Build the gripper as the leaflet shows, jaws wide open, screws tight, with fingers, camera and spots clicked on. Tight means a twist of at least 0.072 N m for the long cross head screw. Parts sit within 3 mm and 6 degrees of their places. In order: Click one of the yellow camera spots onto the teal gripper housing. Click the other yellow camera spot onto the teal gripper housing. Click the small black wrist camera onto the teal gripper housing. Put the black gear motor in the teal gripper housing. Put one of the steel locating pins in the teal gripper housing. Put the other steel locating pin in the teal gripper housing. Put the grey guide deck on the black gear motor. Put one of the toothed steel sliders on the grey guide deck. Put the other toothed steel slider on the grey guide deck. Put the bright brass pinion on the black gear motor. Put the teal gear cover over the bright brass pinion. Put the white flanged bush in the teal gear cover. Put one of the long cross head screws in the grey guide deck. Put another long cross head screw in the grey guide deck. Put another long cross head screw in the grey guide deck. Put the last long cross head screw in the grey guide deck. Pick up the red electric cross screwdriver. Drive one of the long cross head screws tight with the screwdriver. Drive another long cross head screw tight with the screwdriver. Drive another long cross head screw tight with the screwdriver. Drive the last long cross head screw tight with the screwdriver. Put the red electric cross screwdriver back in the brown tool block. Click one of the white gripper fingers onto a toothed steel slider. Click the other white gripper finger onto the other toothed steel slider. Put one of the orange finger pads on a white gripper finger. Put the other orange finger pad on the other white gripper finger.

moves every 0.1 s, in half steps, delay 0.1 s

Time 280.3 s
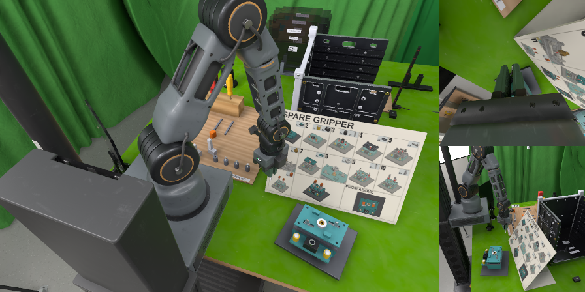C545 R526678393499600501578500562008e501549380

R549492398499478498500
R541494396498478499500
R532500396498478501500
R523510407498480501500
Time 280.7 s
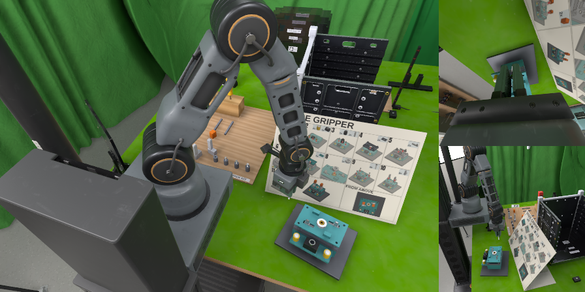C545 R536677372500600501567500574008e504548367

R513520426498486501500
R505520457498492499500
R502516485
hold
